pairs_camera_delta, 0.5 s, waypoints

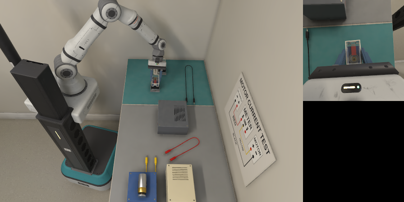R 26 -141 1346, -9 91 41, -100 -7 -6, 45. Base. Camera 1045, 1 -64 -77

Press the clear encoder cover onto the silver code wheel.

position x=-1 y=-9 z=+12 rotation rx=-5.8 ry=+2.6 rz=-2.3 grip=-10 | base forward=+0 left=+0 turn_left=+0.0
